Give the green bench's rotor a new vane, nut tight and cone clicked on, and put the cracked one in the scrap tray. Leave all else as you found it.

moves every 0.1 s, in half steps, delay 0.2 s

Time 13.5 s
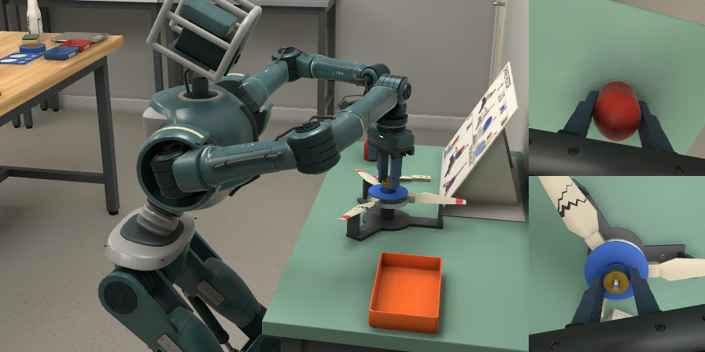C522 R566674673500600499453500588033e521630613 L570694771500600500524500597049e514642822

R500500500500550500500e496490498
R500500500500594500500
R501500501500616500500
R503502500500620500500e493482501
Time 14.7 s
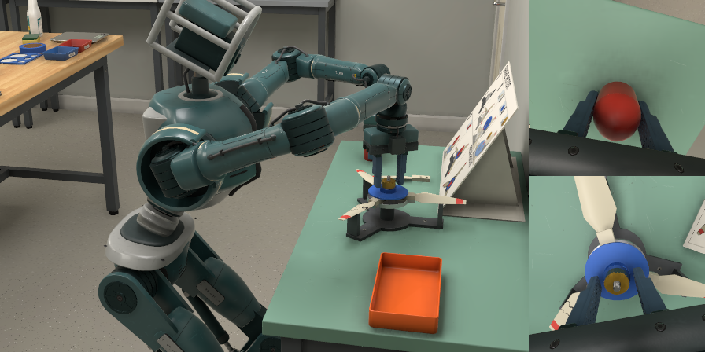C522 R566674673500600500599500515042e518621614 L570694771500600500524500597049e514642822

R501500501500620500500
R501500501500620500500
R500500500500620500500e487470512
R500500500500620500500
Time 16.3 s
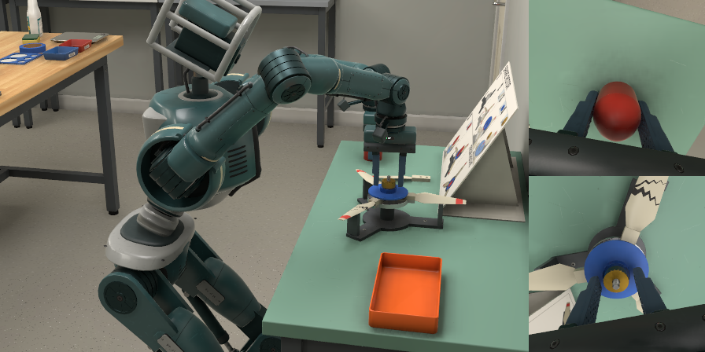C522 R566674673500600500404500528042e508599629 L570694771500600500524500597049e514642822

hold
R500500500
R500500500499498501460
R500500500499500501460
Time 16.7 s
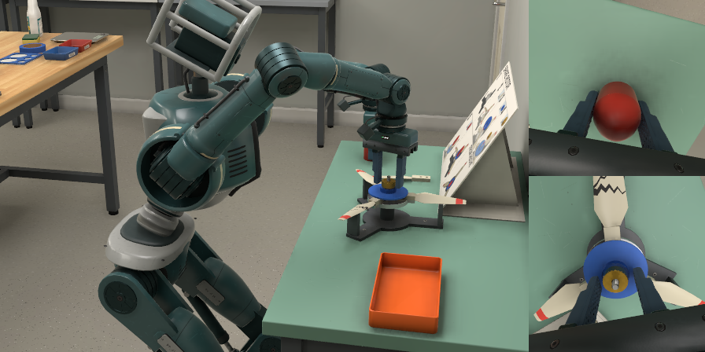C522 R566674672500600500417500556042e507597632 L570694771500600500524500597049e514642822

R500500500500500500461
hold
hold
hold
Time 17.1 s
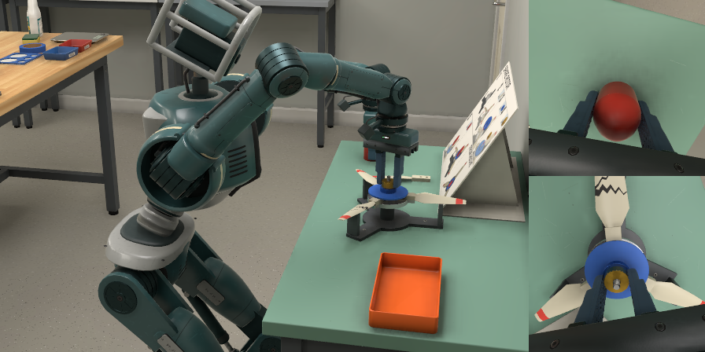C522 R566674672500600499417500556029e507597632 L570694771500600500524500597049e514642822

R499500501500492500500
R499500501500450500500
R499500501500406500500
R499500501500384500500e514520474
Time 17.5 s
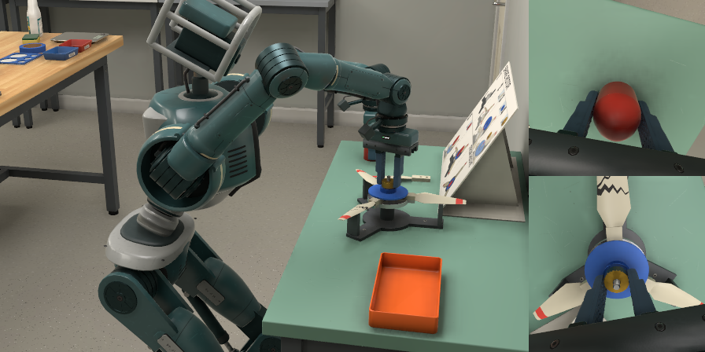C522 R566674672500600500416500554028e507597631 L570694771500600500524500597049e514642822

R499500501500380500500
R501500501500380500500
R501500501500380500500
R501500501500378500500
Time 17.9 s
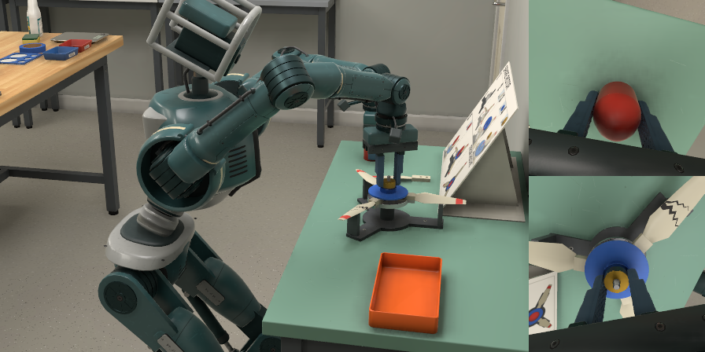C522 R566674672500600500405500469028e509601626 L570694771500600500524500597049e514642822

R501500501500380500500
R503500503500380500500
R503498503500380500500e512524483
R503498503500380500500
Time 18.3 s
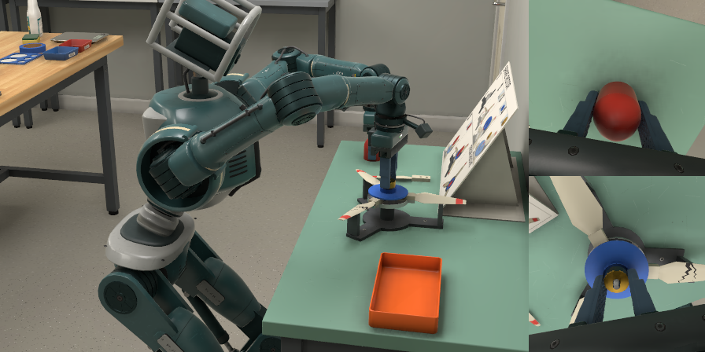C522 R565674672500600500465500406028e513608620 L570694771500600500524500597049e514642822

R503498503500380500500
R504498504500380500500
R504498504500380500500
R504498504501380499500e509520495
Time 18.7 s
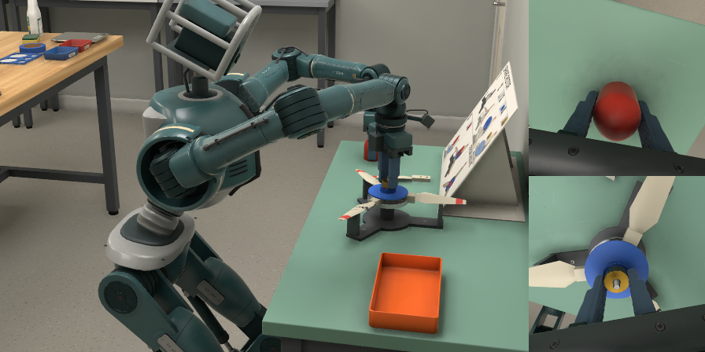C522 R565674672500600500541500409028e515614616 L570694771500600500524500597049e514642822

R503498506503380500500
R503498506503380500500
R503498506501380501500
R501498504501380501500
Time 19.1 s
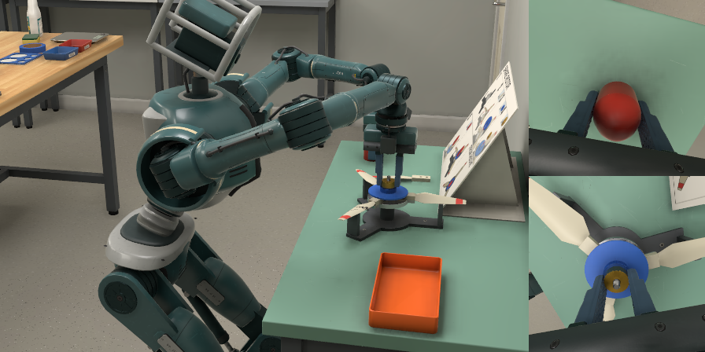C522 R566673672500600500597500474028e517619614 L570694771500600500524500597049e514642822

R501498504501378501500e507516499
R501498504501378501500
R501496504501380501500
R500496503501380501500
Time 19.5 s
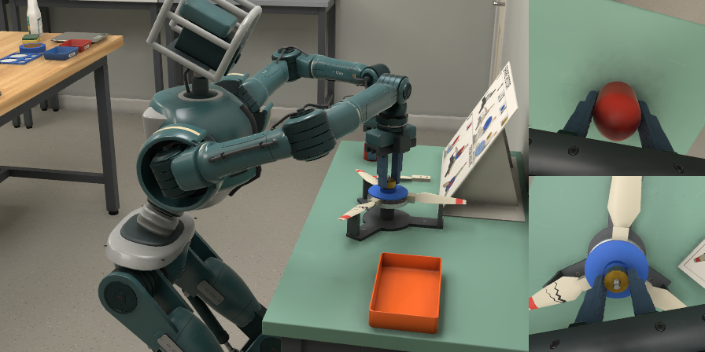C522 R566673672500600500574500568028e519623613 L570694772500600500524500597049e514642822

R500496503500378503500
R500496503499380501500
R500496503500388500500e503510500
R499496501500428500500
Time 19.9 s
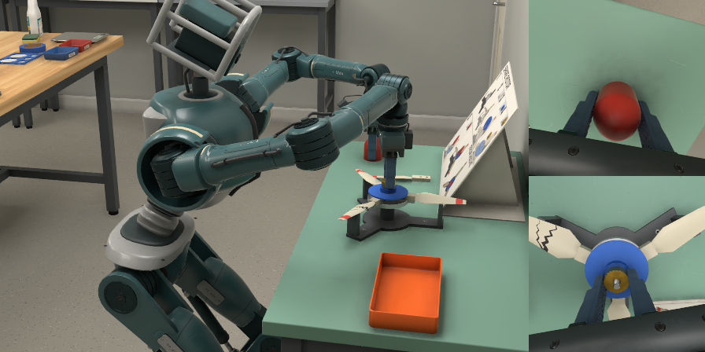C522 R566673672500600500494500600028e521628613 L570694772500600500524500597049e514642822

hold
R500496500500496500500
hold
hold
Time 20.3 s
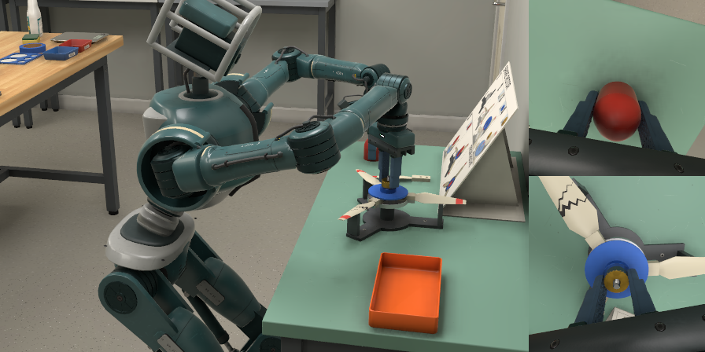C522 R566673672500600500453500588028e521630613 L570694772500600500524500597049e514642822

R500496500500500500514
hold
hold
hold
R501502501500508500500
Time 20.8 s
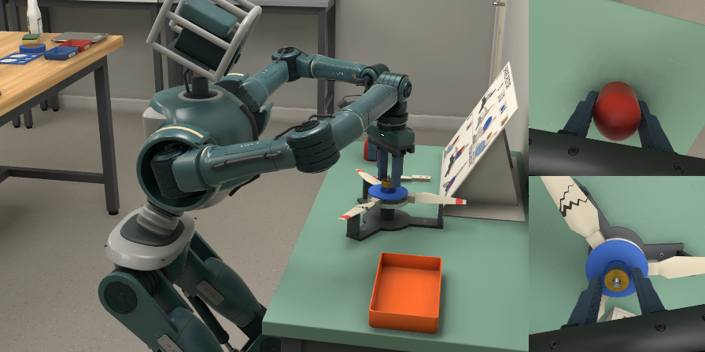C522 R566673672500600500453500588042e521629613 L570694772500600500524500597049e514642822

R501502501500550500500
R499502501500594500500
R499502501500616500500e494480503
R500500500500620500500
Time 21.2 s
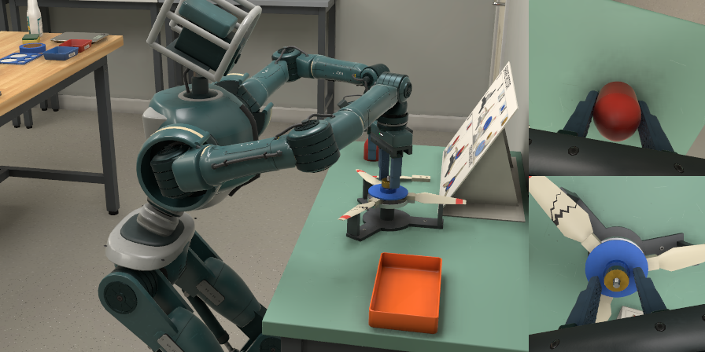C522 R566673672500600500476500597042e521629613 L570694772500600500524500597049e514642822

R501500501500620500500
R501502501501620501500
R501500501501620501500e491478503
R500500500500620500500
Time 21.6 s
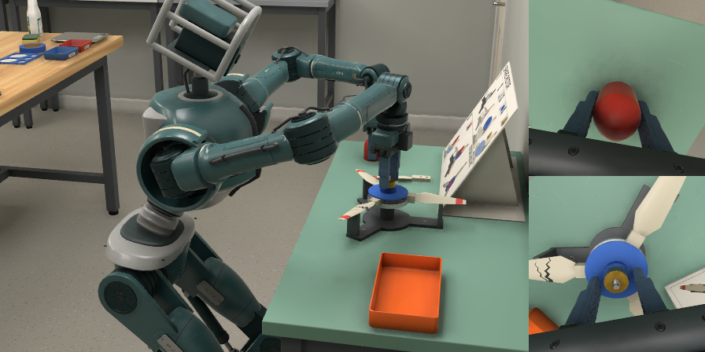C522 R566673673500600500560500580042e520625613 L570694772500600500524500597049e514642822

R500500500500620500500
R500502500500620500500
R501500501500620500500
R500500503500620500500e490474510
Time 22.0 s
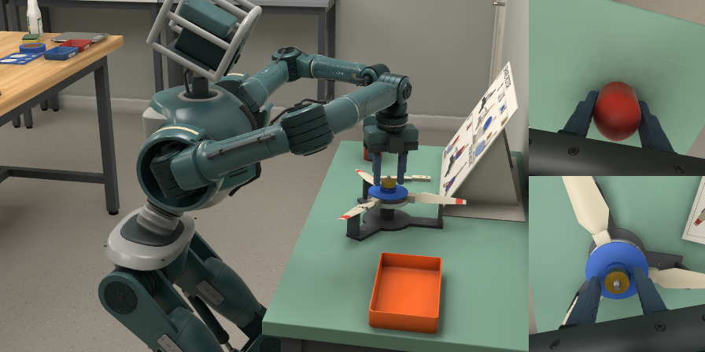C522 R566673673500600501599500515042e518621614 L570694772500600500524500597049e514642822

R501500501500620500500
R500500500500620500500
R500500500500620500500
R500500500500620500500e488470514
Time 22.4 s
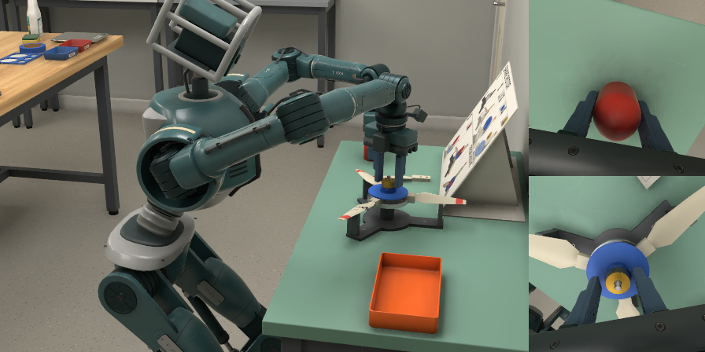C522 R566673673500600501566500425042e516616615 L570694772500600500524500597049e514643822

R501502501500620500500
R501500501500620500500
R500500500500620500500
R500500500500620500500e485470522
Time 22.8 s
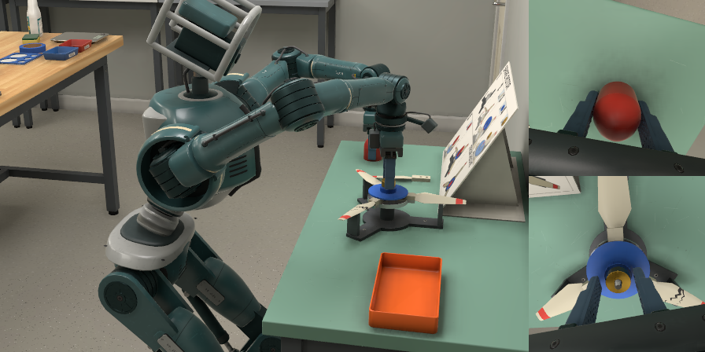C522 R566673673501600500494500400042e514610618 L570694772500600500524500597049e514642822

R501502501500620500500
R501500501500620500500
R500500500500620500500
R500500500500620500500
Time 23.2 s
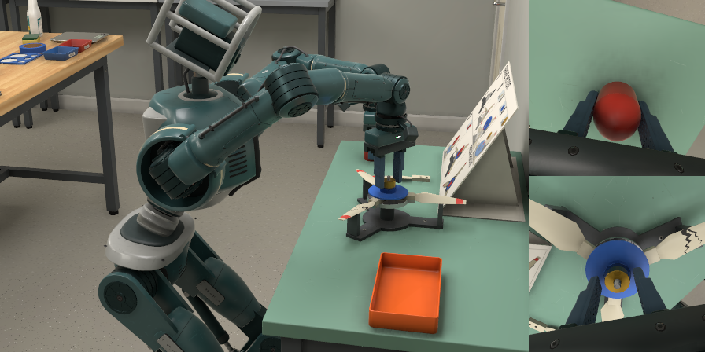C522 R566674672501600500418500442042e511605622 L570694772500600500524500597049e514642822

R500500503501620501500e482472536
R501500501501612501500
R500500500500570500500
R500502500500526500500
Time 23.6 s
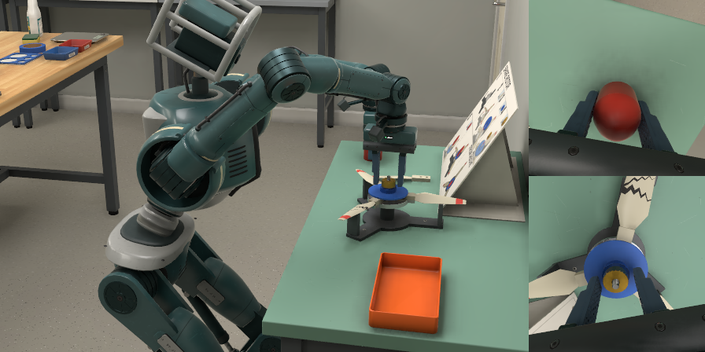C522 R566674673500600500407500537042e508599629 L570694772500600500524500597049e514642822

hold
hold
R500500500500498500460
R500500500500500500460
R501500501500500500460
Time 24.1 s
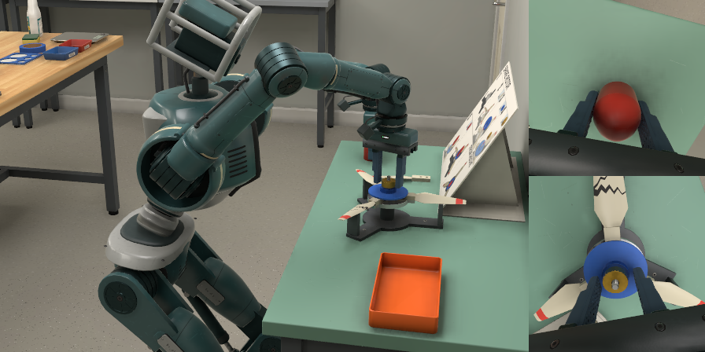C522 R566674672500600500417500556042e506597632 L570694772500600500524500597049e514642822

R501500501500500500466
hold
hold
R499500501499492501500
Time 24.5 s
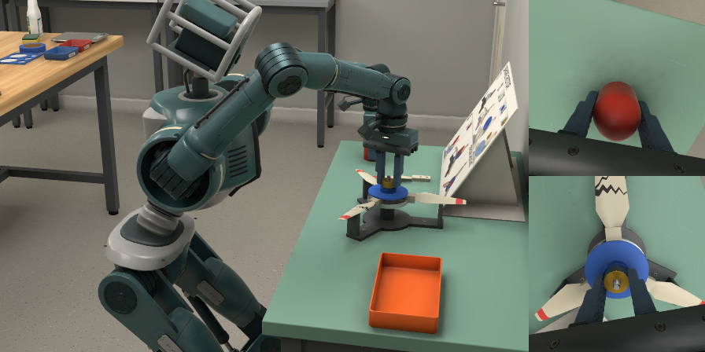C522 R566674672500600500417500556029e506597631 L570694772500600500524500597049e514642822

R499500501499450501500
R499498501500406500500
R500498503500384500500
R500498503500380500500
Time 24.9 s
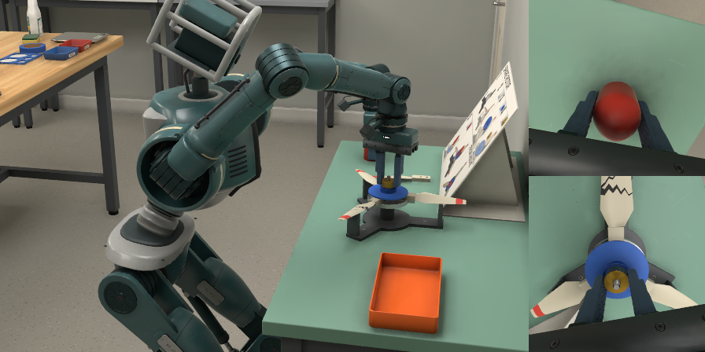C522 R566674672500600499410500543028e507598630 L570694772500600500524500597049e514642822

R501498501500380500500
R501498501500378500500
R501498501501380499500
R501498501500380500500e512524481
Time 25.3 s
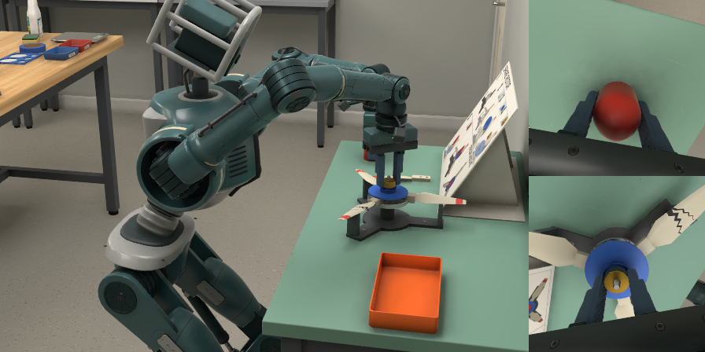C522 R566674672500600499409500459028e511604624 L570694772500600500524500597049e514643822

R503498503500380500500
R503498503501380501500
R503498503500380500500
R503498503501380499500
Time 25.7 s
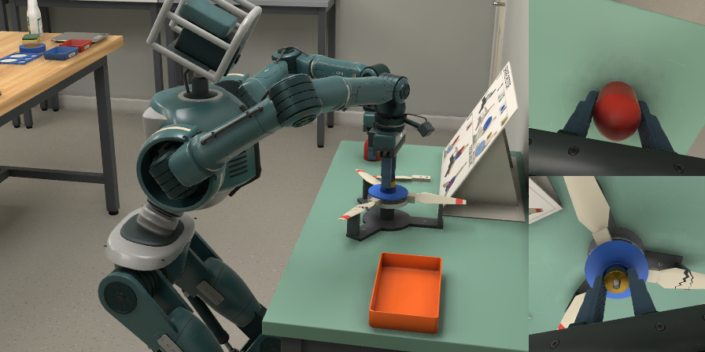C522 R566674672501600499465500406028e513609619 L570694772500600500524500597049e514642822

R503498503501380499500e510522490
R503496503500380500500
R504496504501378501500
R503496506503380500500
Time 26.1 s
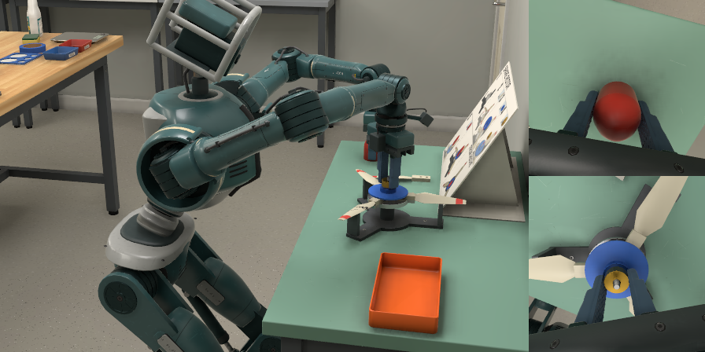C522 R566673672500600500550500413028e516615615 L570694772500600500524500597049e514642822

R501496504503380500500
R501496504503378500500e507516496
R501496504503378500500
R501496504501380501500
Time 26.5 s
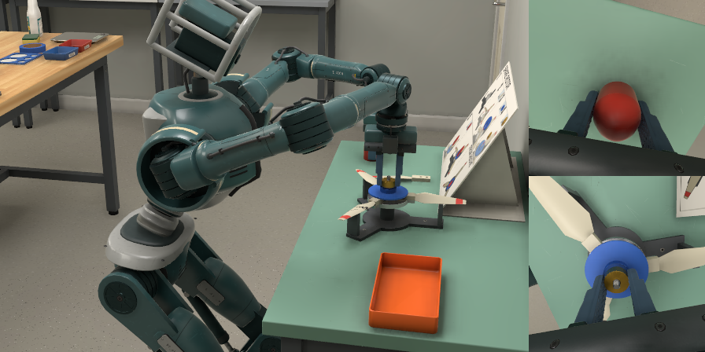C522 R566673672500600500599500484028e518621614 L570694772500600500524500597049e514643822

R501496504501380501500
R501496504501380501500
R500496503500380500500
R500496503500380500500e504510502
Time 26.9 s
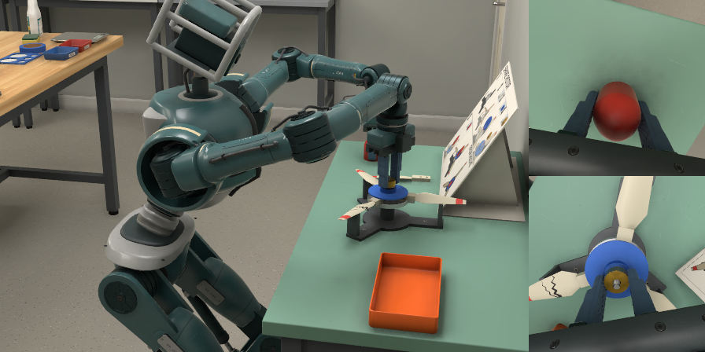C522 R566673672500600500574500568028e520625613 L570694772500600500524500597049e514642822

R500494503500378500500
R500494503500386500500
R500494503500428500500
hold
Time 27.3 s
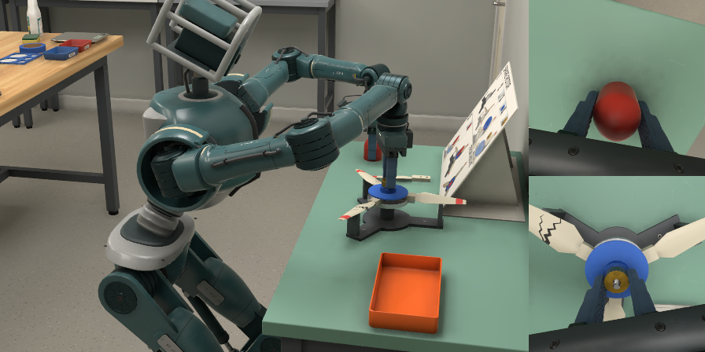C522 R566673672500600500483500599028e521628613 L570694772500600500524500597049e514643822

hold
hold
R500494500500500500514
hold
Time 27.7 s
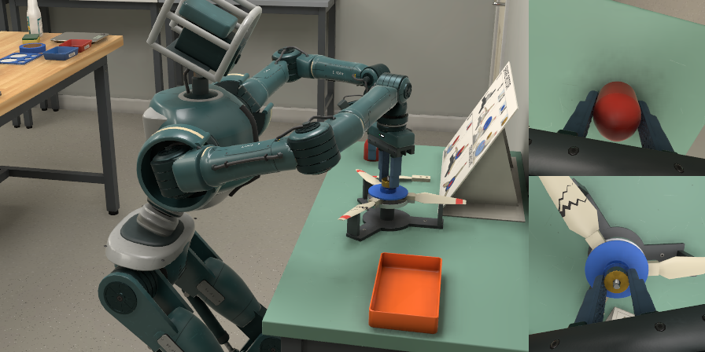C522 R566673672500600500453500588028e521630613 L570694772500600500524500597049e514643822

R500496500
hold
R500504500499526501500
R501502501499574501500
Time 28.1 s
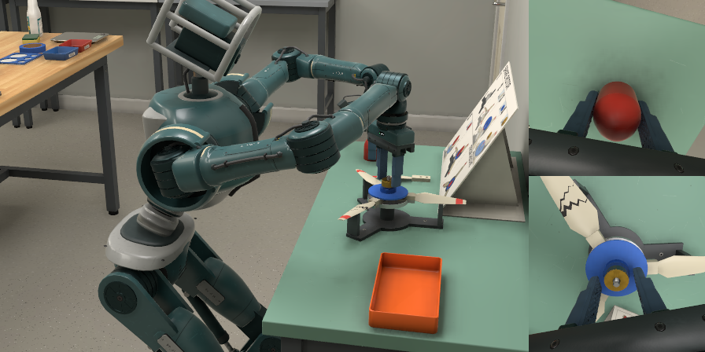C522 R566672672500600500453500588042e521629613 L570694772500600500524500597049e514642822

R501500501500608500500e494480503
R500502500500618500500
R500502500500620500500
R500502500500620500500
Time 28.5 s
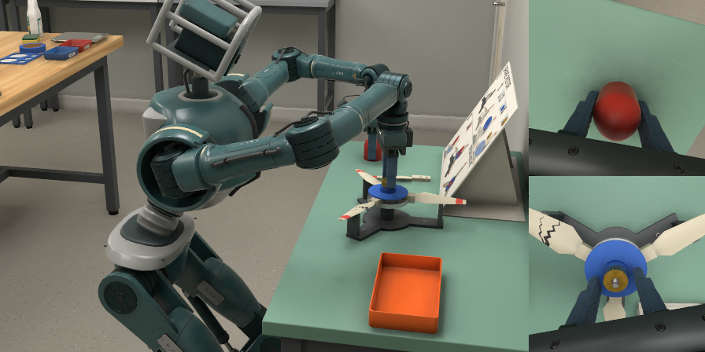C522 R566672673500600500497500600042e521628613 L570694772500600500524500597049e514642822

R500500500500620500500
R501500501500620500500e490478501
R501500501500622500500
R500500500500622500500
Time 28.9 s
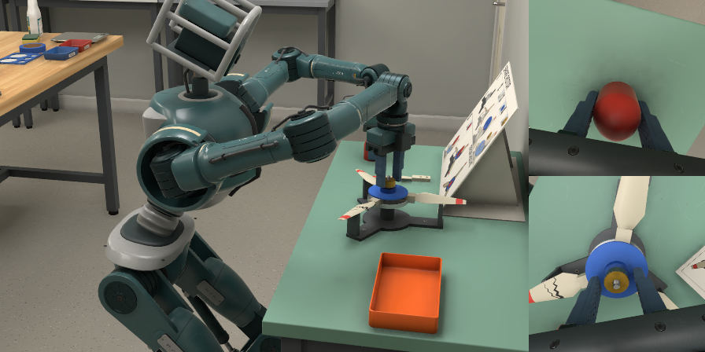C522 R566673672499600500582501557042e520624613 L570694772500600500524500597049e514642822

R500500500500620500500
R501500501500620500500e488474505
R500502503500620500500
R500500500500620500500
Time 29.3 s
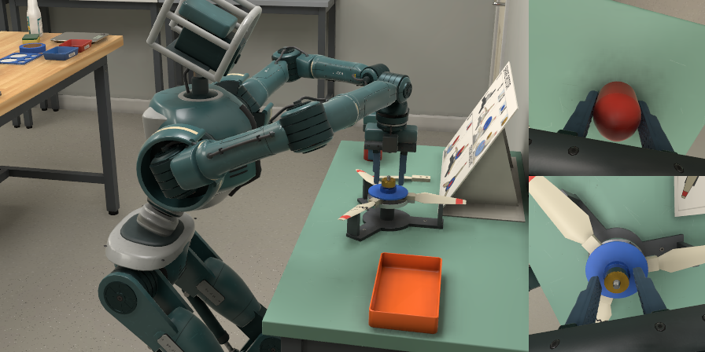C522 R566673672499600500596501471042e518620614 L570694772500600500524500597049e514642822

R500500500500620500500
R501500501500620500500
R501500501500620500500e487470515
R500502500500620500500
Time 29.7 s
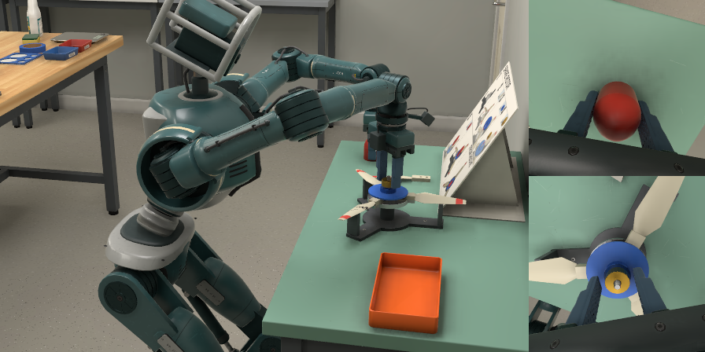C522 R566673673500600501537501407042e516615616 L570694772500600500524500597049e514642822

R500500500500620500500
R500500500500620500500
R501500501500620500500
R500502503500620500500e485468528
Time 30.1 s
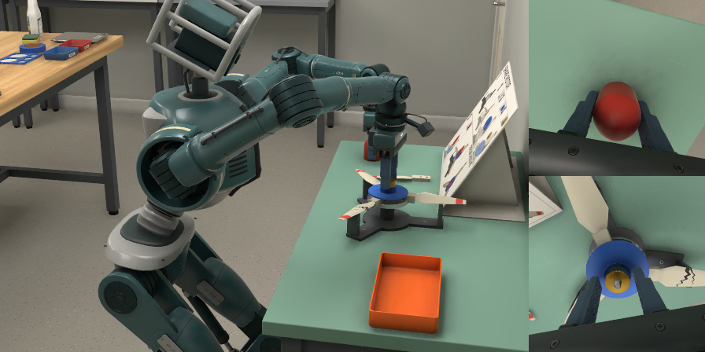C522 R566673672501600500451501413042e513609619 L570694772500600500524500597049e514642822

R500500500500620500500
R500500500499620501500
R500500500501620501500
R501500501500620500500
